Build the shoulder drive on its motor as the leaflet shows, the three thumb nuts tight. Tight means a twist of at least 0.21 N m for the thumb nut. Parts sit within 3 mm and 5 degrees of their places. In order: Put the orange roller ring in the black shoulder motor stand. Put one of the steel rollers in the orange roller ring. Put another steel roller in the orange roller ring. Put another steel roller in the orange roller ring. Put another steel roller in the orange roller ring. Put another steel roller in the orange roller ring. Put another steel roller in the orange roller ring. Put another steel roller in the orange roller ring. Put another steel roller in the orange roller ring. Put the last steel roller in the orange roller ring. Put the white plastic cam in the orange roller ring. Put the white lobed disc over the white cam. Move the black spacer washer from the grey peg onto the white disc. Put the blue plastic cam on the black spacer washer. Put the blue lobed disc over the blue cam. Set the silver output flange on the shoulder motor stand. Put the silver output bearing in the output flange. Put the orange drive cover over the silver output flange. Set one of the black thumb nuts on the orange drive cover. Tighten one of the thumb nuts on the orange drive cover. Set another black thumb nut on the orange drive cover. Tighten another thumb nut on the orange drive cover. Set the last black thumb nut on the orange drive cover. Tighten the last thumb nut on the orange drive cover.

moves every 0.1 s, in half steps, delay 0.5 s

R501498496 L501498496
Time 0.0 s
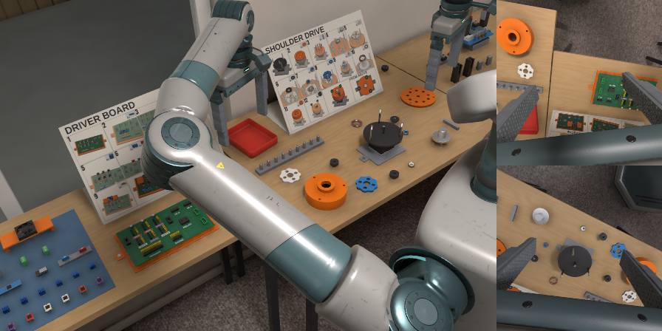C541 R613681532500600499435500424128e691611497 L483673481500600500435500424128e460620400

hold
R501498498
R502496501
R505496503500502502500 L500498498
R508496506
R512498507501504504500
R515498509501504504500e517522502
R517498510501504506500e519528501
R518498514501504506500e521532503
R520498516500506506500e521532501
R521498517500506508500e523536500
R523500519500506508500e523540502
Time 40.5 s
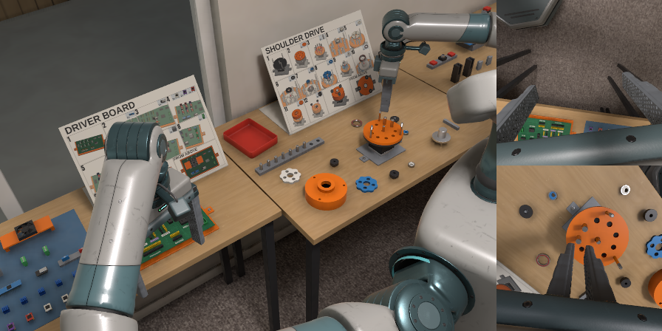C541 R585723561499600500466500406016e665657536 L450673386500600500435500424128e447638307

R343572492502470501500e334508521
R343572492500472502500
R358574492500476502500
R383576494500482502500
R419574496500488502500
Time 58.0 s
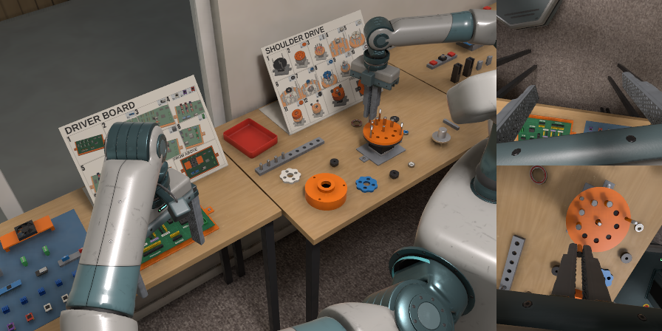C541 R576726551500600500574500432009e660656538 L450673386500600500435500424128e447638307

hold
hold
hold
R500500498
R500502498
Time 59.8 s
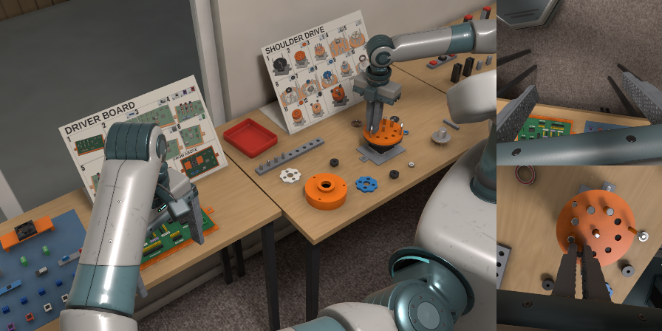C541 R577737551500600500574500432009e660659538 L450673386500600500435500424128e447638307

R500498498500500500510
R500498498500500500507
hold
R501482498
R501460498
R498434499
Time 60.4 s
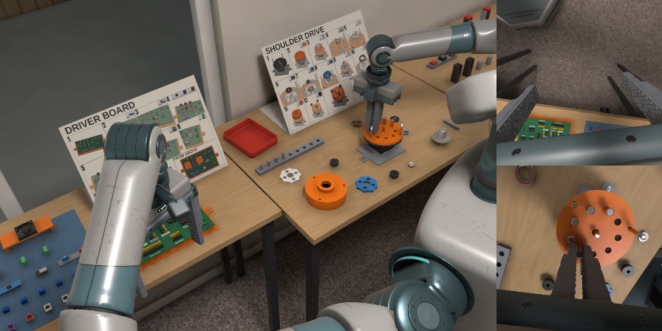C541 R577737551500600500574500432009e660659538 L450673386500600500435500424128e447638307

R489418499
R462434497500506500500
R429464495500512500500
R391504492500524500500e388470532
R362534493500534500500e358476536
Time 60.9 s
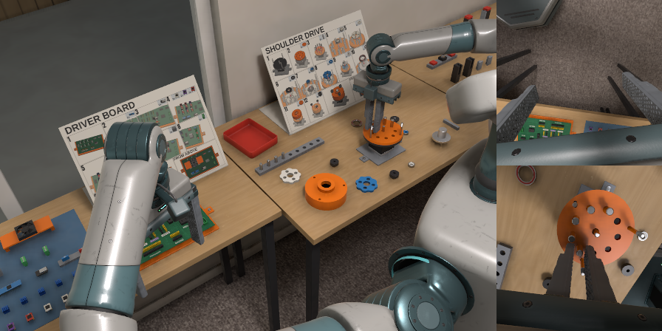C541 R577734551500600500574500432016e661658538 L450673386500600500435500424128e447638307

R345552491502544500500e337484533
R339558491502550501500e333498525
R337562489502554501500e329506516
R337562491500556502500e328514506
R337562491500554502500e326522496
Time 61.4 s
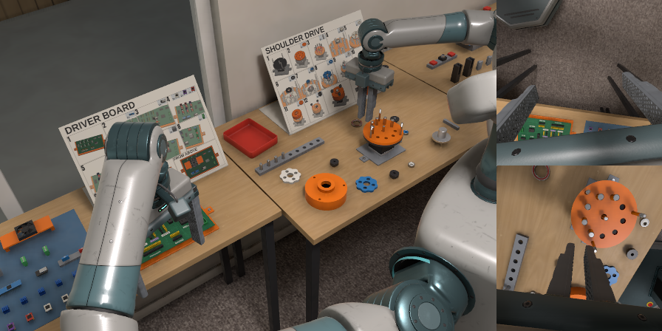C541 R565726550500600500568500427016e647653542 L450673386500600500435500424128e447638307

R339564493500550502500e327528486
R358568492503540503500
R385572494503530503500
R425566496503518503500
R458558498
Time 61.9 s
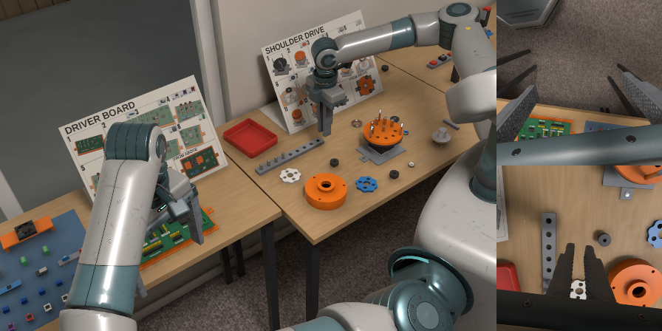C541 R534738549501600499540499408016e613654546 L450673386500600500435500424128e447638307

R484538500500504502500
R496522501500502502484
hold
hold
hold
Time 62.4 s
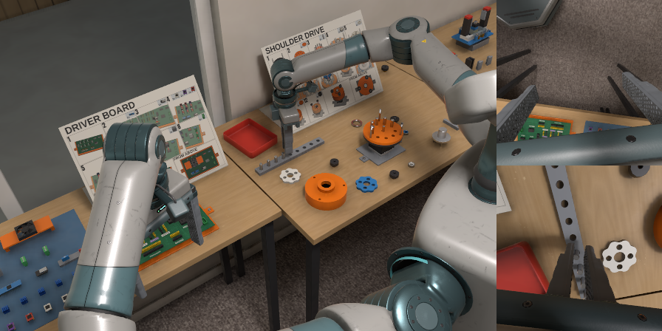C541 R510751548501600500518500402016e591661542 L450673385500600500435500424128e447638307

hold
hold
R502482500
R504460499
R520432499500502500500
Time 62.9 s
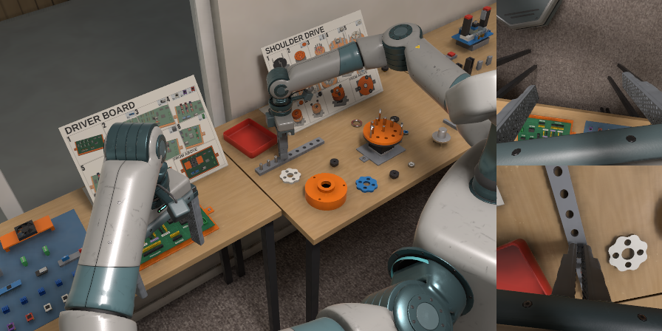C541 R508755548500600500516500401009e590662542 L450673385500600500435500424128e447638307

R543416498500506500500e543452508
R580416497500514500500
R613424496500522500500
R639434494498528500500
R651440495498534499500
R655442494498538499500e647478502
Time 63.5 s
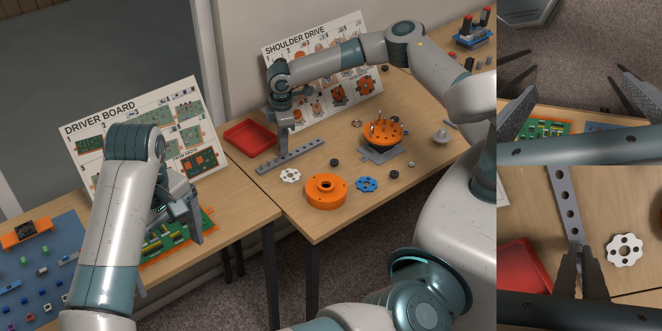C541 R510747548500600500515500401009e593658543 L450673386500600500435500424128e447638307

R655442494498540499500e649482494
R655442492500540498500e647486486
R655442492500540498500
R655446492500538498500
R653454493498534499500
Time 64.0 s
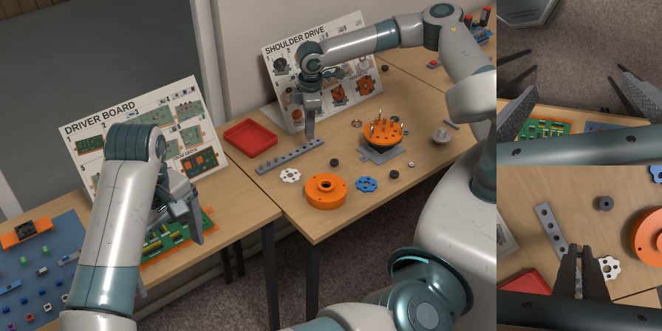C541 R535734547499600501497501400009e619651546 L450673386500600500435500424128e447638307

R639474494498528499500
R616500496498522499500
R580536497500514498500
R547562498
R522570499
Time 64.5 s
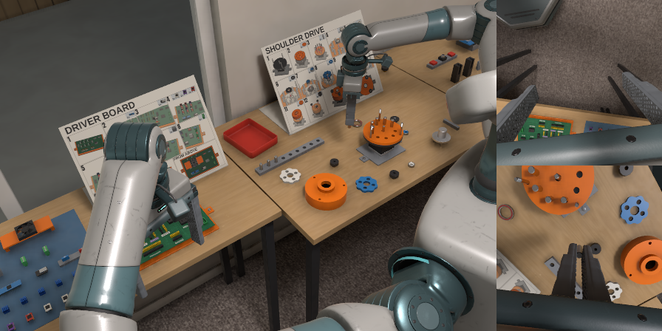C541 R564723546499600501471501404009e650651541 L450673386500600500435500424128e447638307

R510560498
R505538497
hold
hold
hold
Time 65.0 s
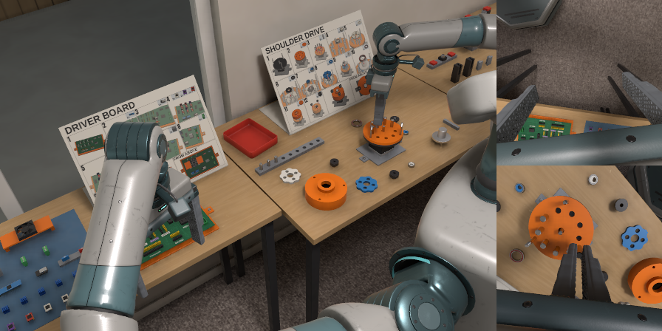C541 R580729546500600500462500407009e664658537 L450673386500600500435500424128e447638307

hold
hold
R500500498
hold
R501504498
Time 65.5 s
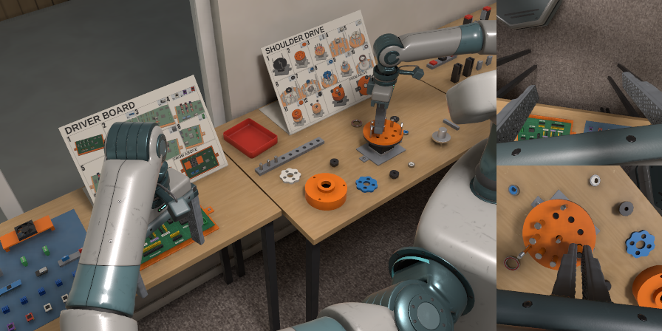C541 R580734546500600500462500407009e665659537 L450673386500600500435500424128e447638307

R501508498
R501512498e492492502
R501512498e492492502
R500510500e494494501
R502510500e494500501
Re499506502
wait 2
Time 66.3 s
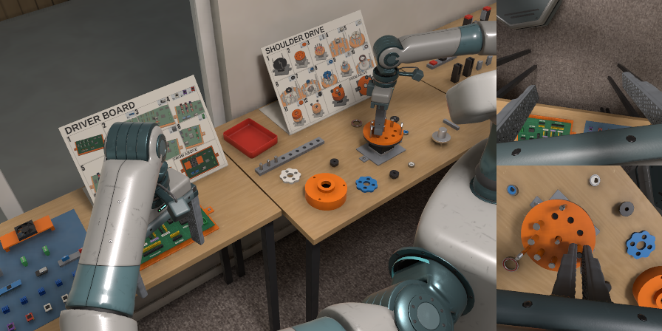C541 R580736546500600500462500407009e664659537 L450673386500600500435500424128e447638307

R501502498
hold
hold
R502498500
hold
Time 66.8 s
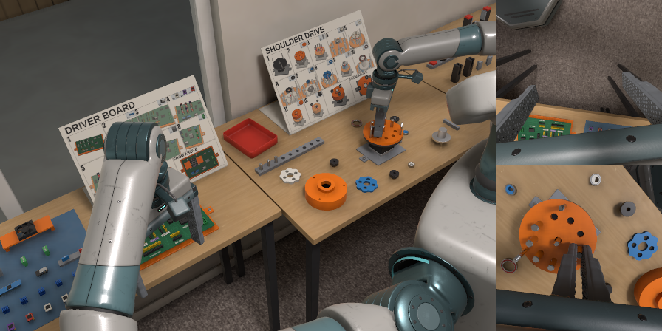C541 R580737546500600500462500407009e664659537 L450672386500600500435500424128e447637307

hold
hold
R501498498500500500510
R500498498500500500508
hold
R501484498
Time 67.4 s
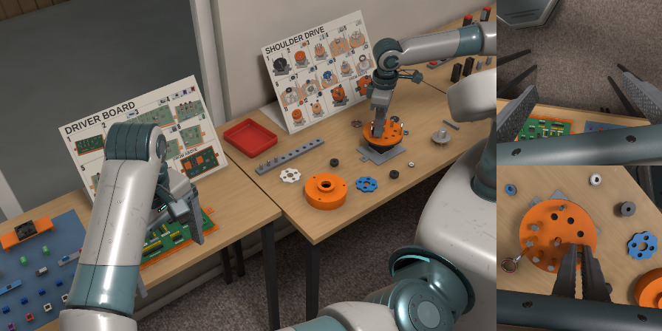C541 R580737546500600500462500407009e664660537 L450673386500600500435500424128e447637307

R501464498
R495440497
R487424497
R458434498500498500500
R425456498500494500500
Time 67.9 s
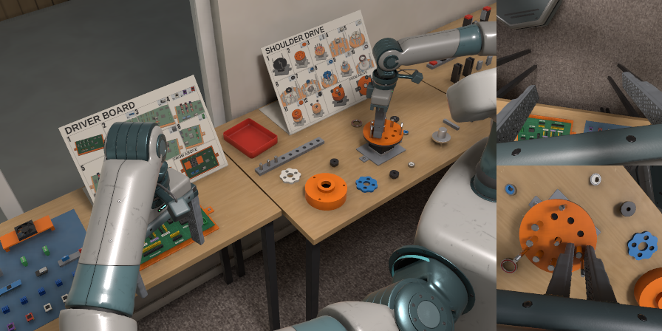C541 R580737546500600500462500407017e664659537 L450673386500600500435500424128e447637307

R390490497500490498500e384462537
R363518497500486500500
R350538494500484500500
R344548494500480500500
R344552494500478502500
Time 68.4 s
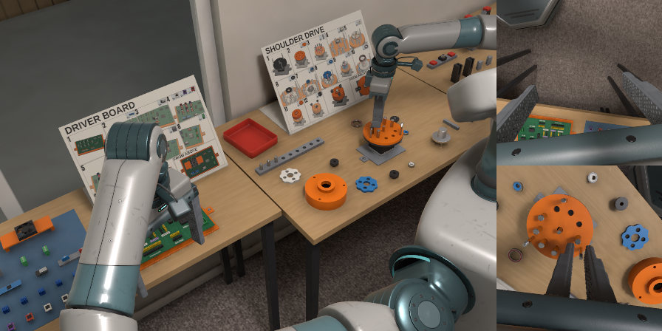C541 R575726546500600500463500407017e660656538 L450672386500600500435500424128e447637307

R344552496500478502500e336508512
R344554496500478502500e336510502
R344554496502478501500
R344556496502480501500
R346558495503482503500
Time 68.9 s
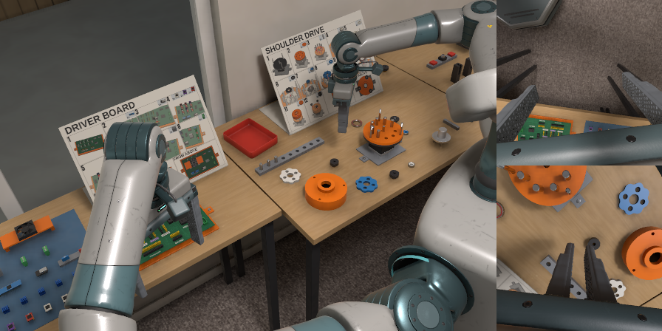C541 R547732545501600499474500404017e631652545 L450673386500600500435500424128e447637307

R367562496501486504500
R396564497501490504500
R436560500
R467552500502496501500
R488536501
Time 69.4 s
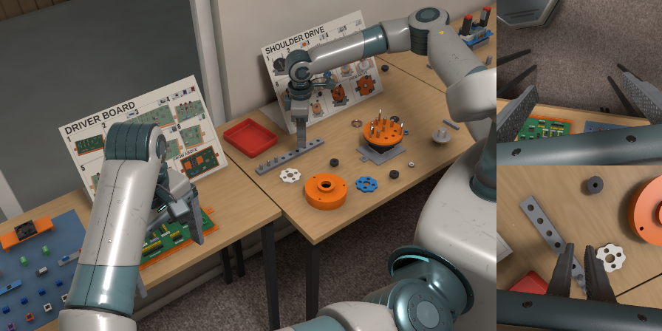C541 R516743545501600499487500401017e599655544 L450673385500600500435500424128e447637307

R498520500502500501484
R500508500500500502500
hold
hold
hold
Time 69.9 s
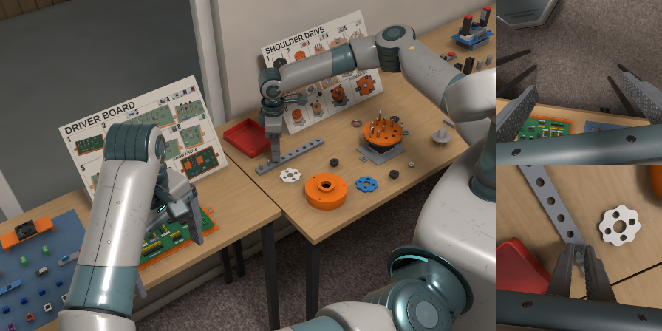C541 R502754544501600500492500400017e584663541 L450673385500600500435500424128e447637307

hold
R502480500e498486499
R506458500e506472500
R525430500
R551414499
R591414500
R626424499
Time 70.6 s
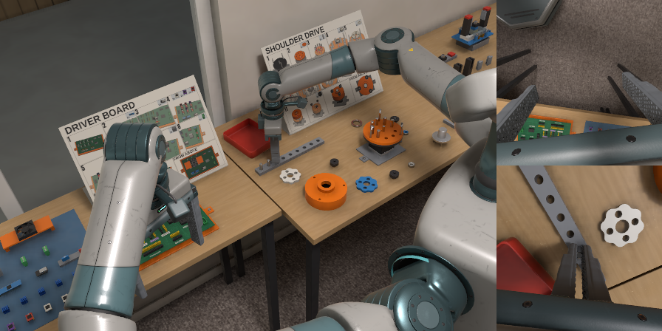C541 R502755544500600500492500400009e584664541 L450673385500600500435500424128e447637307

R650434499500502498500e642462522
R661440499
R664442498498502499500
R664444496498502499500
R664444496498502499500
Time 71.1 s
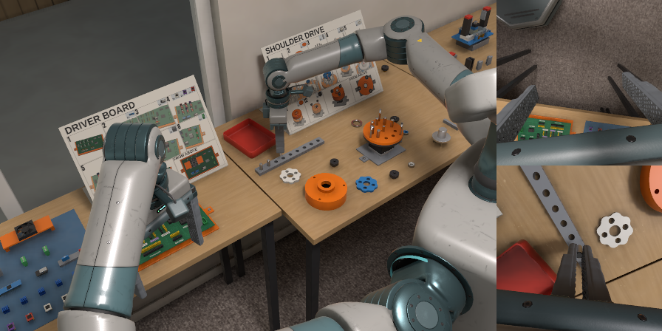C541 R510742544500600501492501400009e597655544 L450673385500600500435500424128e447637307

R664444496
R664444498500504498500e660506472
R664450498e656512463
R662472496
R652500497
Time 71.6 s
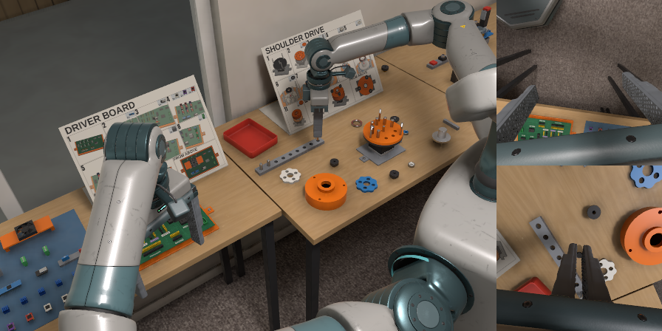C541 R541730544499600501491501400009e629651545 L450673385500600500435500424128e447637307

R621536496
R588564498
R549572498
R524564498
R510542498
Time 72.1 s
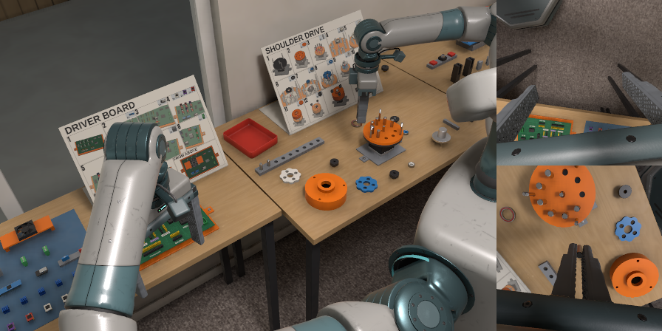C541 R572721544499600501489501401009e660654538 L450673386500600500435500424128e447638307

hold
hold
hold
hold
hold
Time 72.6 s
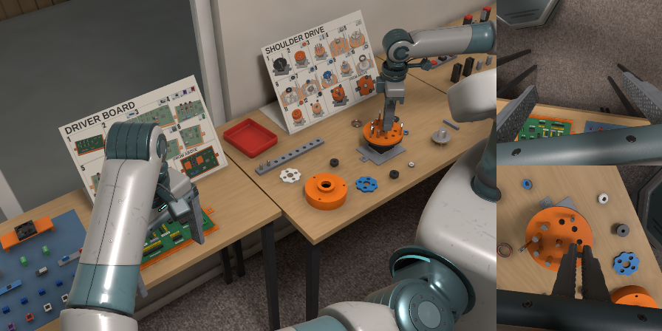C541 R586732544500600500489500401009e670661534 L450673386500600500435500424128e447637307

hold
R502500500
R502504500
R502508500
R501510498
R501510498
R501512498
R501512498
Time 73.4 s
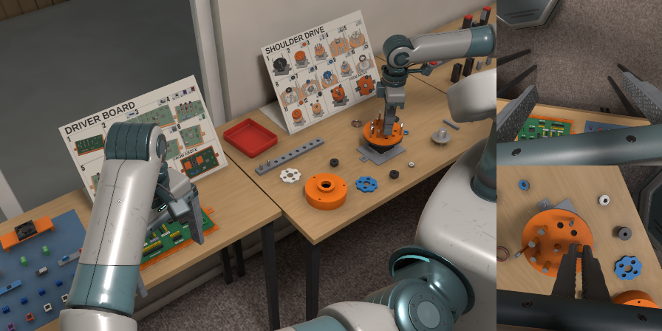C541 R586734544500600500489500401009e671661534 L450673386500600500435500424128e447637307

hold
hold
hold
R500502500500500500510
R500502500498500500507
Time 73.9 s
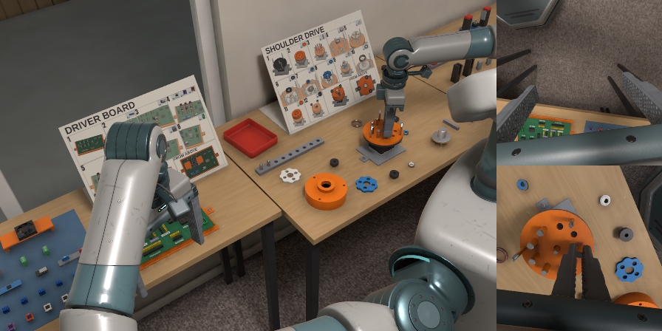C541 R586737544500600500489500401009e670662534 L450673386500600500435500424128e447637307

hold
hold
R501486498
R501464498
R491442498
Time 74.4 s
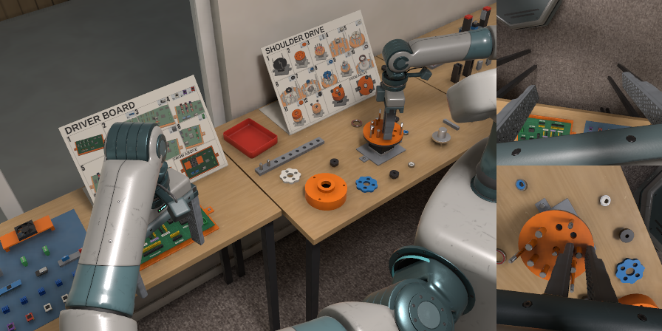C541 R586738544500600500489500401016e670662534 L450673386500600500435500424128e447637307

R472428497e472472513
R439436495e437460528
R396454495e395452543
R362484493e358452550
R341508492e337460549
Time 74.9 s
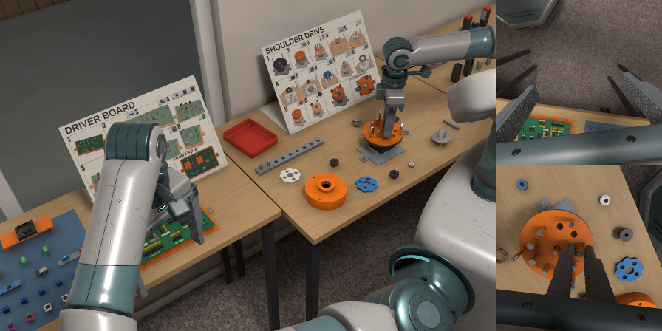C541 R586734544500600500489500401016e670661534 L450673386500600500435500424128e447637307

R333528492502498500500e325470542
R333540490e322484532
R335548490e322496522
R335552490500498502500e323506511
R335554492
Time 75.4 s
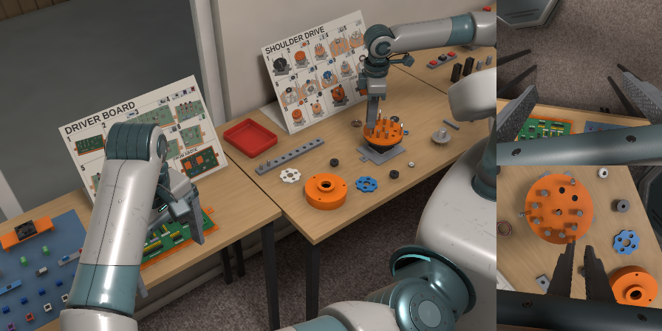C541 R567726544500600499489500401016e651653541 L450673386500600500435500424128e447637307

R333554492500496502500
R333554492
R335554492
R350558492e347542464
R375564494e369544463
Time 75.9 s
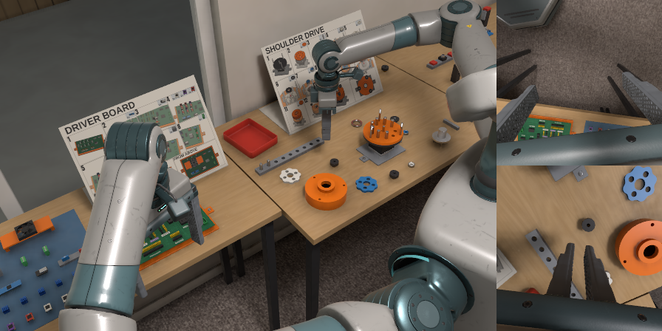C541 R534735542501600499490500400016e617651546 L450673386500600500435500424128e447637307

R412564495e403542469
R450560498
R480544501
R495526503
R500512502500498502484
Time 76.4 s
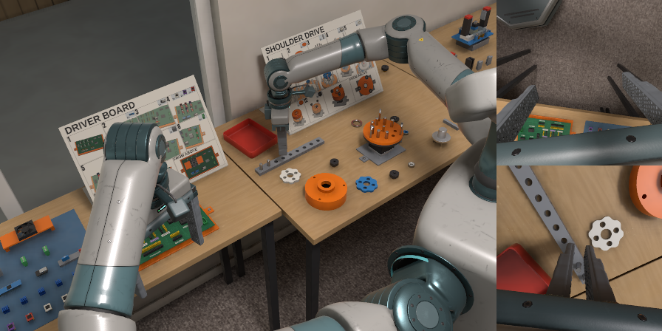C541 R503746541501600499492499400016e585658541 L450673385500600500435500424128e447637307

hold
hold
R502498500500500502500
hold
hold
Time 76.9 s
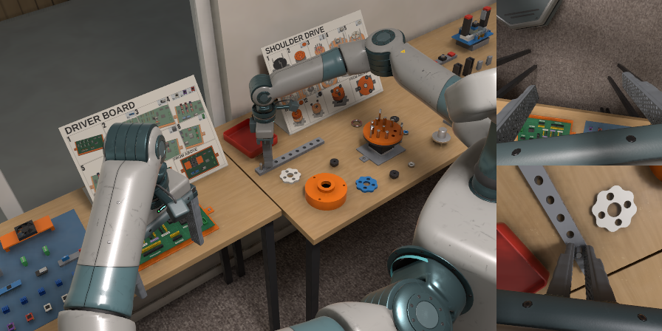C541 R496755541501600500492500400011e578663538 L450673385500600500435500424128e447637307

hold
hold
hold
hold
R504500501
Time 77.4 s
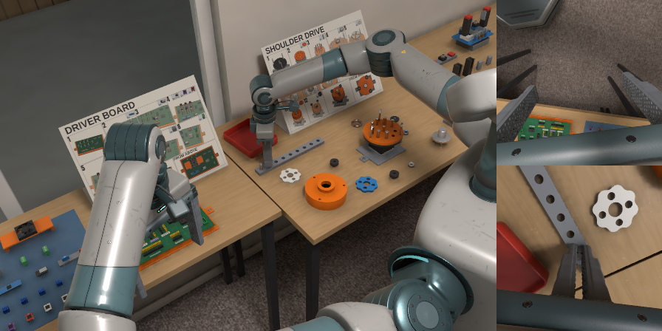C541 R496755541500600500492500400009e578663538 L450673385500600500435500424128e447637307

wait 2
R504480501
R506458500
R521432501
R546418501e543454514
R585420503e578448524
R619428505500502500500
R644440507
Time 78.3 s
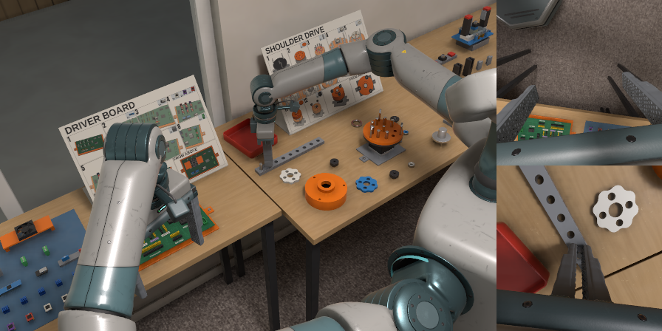C541 R496754541500600500492500400009e579663539 L450673385500600500435500424128e447637307

R657446508
R661450509498502499500
R661450509
R661450507e655488500
R661450507500502498500e650488491
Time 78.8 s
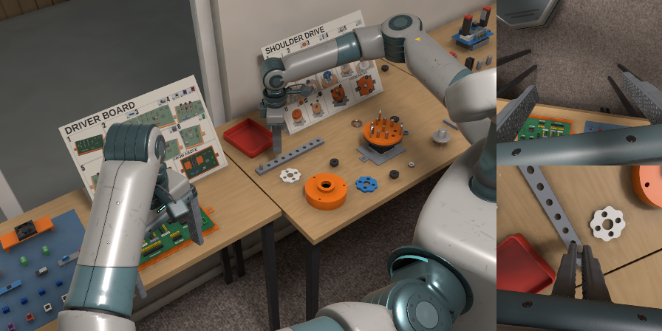C541 R509740542499600501492501400009e596653543 L450673385500600500435500424128e447637307

R661450507
R661452507500502498500
R663456509
R663466509497502497500
R661488507
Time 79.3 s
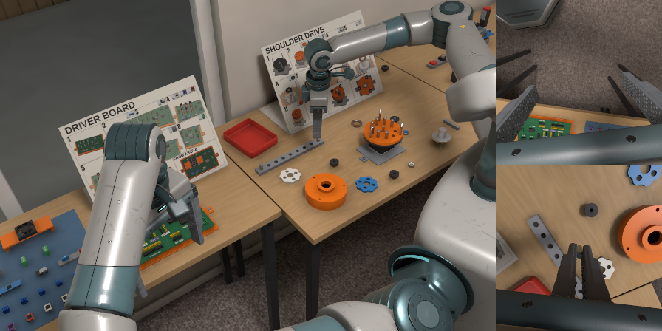C541 R540730544499600500491500400009e628650545 L450673386500600500435500424128e447637307

R654512507499502496500
R627542505500502498500
R594562503
R556566500
R527558499
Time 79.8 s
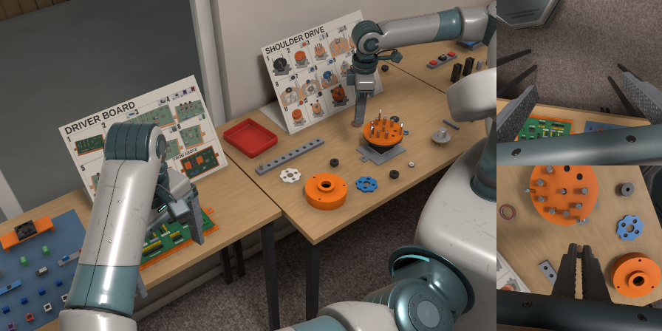C541 R571722545499600500490500401009e659654538 L450673386500600500435500424128e447637307

R510538500
hold
hold
hold
hold
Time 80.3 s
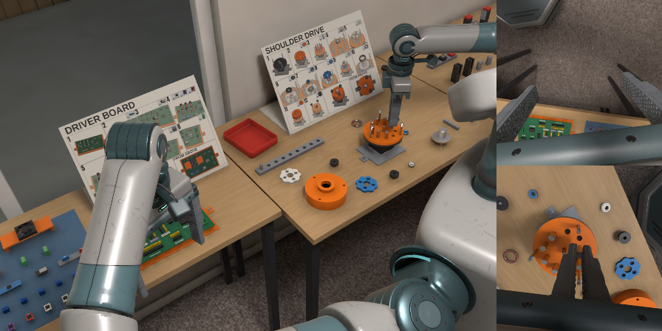C541 R591731546500600500489500401009e675662531 L450673386500600500435500424128e447637307

hold
hold
R500498498
hold
R499498496
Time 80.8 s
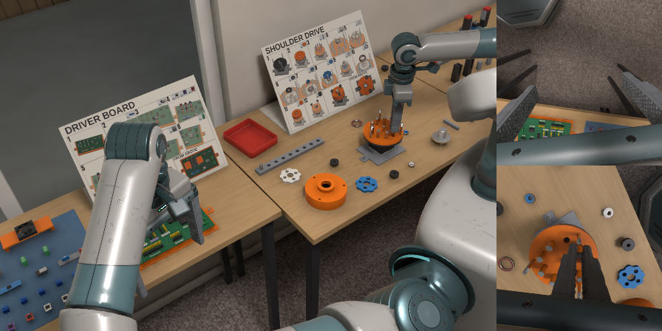C541 R592734546500600500489500401009e676663531 L450673386500600500435500424128e447637307

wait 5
R500500498
R500504498
R500508498
R501510498
R501510498
R501510498
R500510500
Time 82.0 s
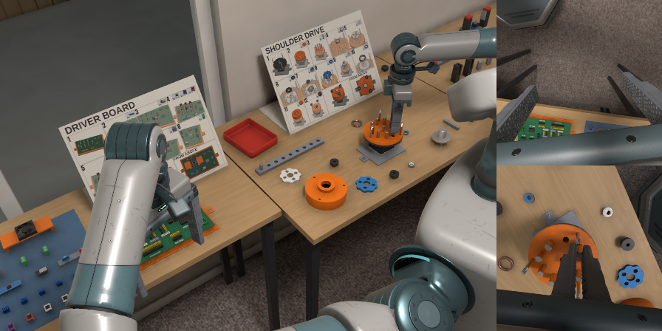C541 R592735546500600500489500401009e675663531 L450673386500600500435500424128e447637307

R500508500
hold
hold
hold
R502498500
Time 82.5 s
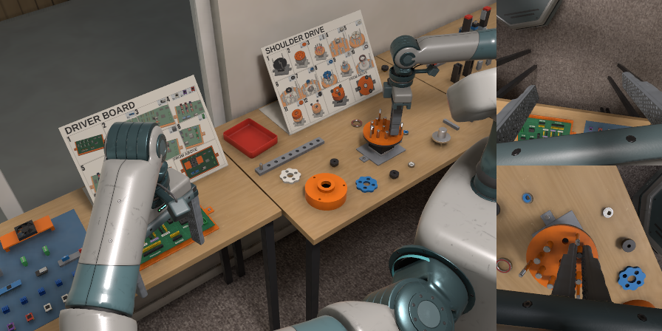C541 R592737546500600500489500401009e675663531 L450673386500600500435500424128e447637307

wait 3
R501498498500500500510
R500498498500500500507
hold
hold
R501492498
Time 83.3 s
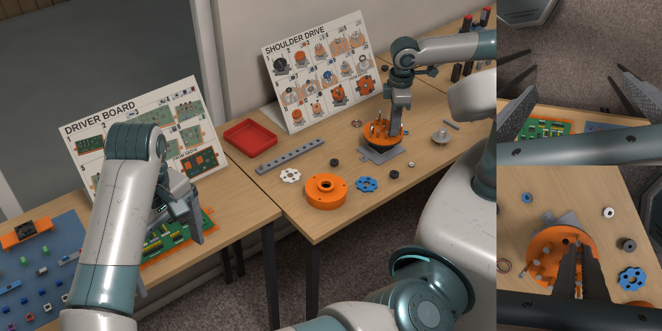C541 R592737546500600500489500401009e675663531 L450673386500600500435500424128e447637307

R501474498
R497452497
R483434496502502500500
R455432495500504500500
R415446490500510500500
R379466487500516500500
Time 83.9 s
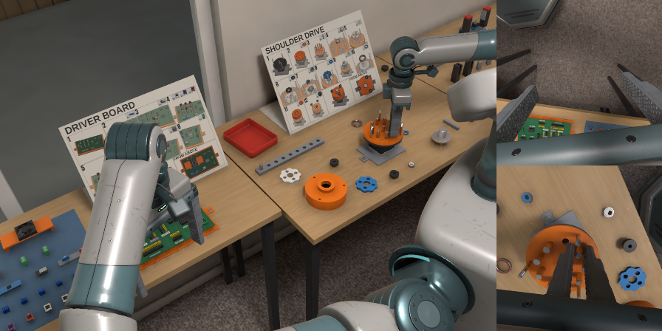C541 R592737546500600500489500401016e675663531 L450673386500600500435500424128e447637307

R352486484500522500500e354452557
R339502483500528500500e338456553
R335514484500530500500e330464545
R335522482500534502500e329478535
R337528481500534502500e331482524
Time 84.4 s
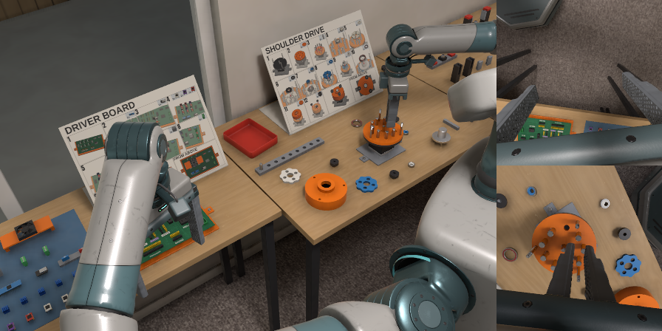C541 R584726546500600500486500401016e666659536 L450672386500600500435500424128e447637307

R337530481500536502500e328494514
R337530481502536501500e328498504
R335530484502536501500e332508495
R335530484503534503500e331510485
R335530484501532504500e335518475
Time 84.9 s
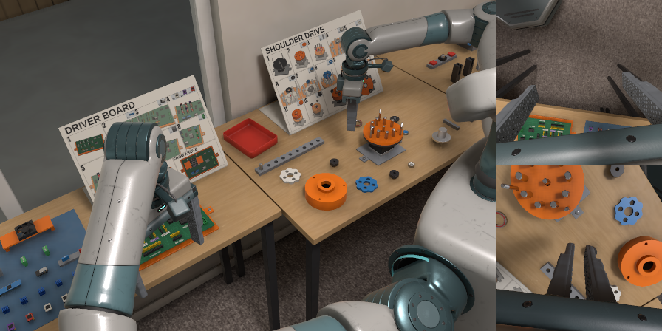C541 R553728543501600500467500406016e633652545 L450673386500600500435500424128e447637307

R335530484501530504500e336520465
R345536483500526502500e343528457
R365548487500522502500
R397562491
R437578495503508503500
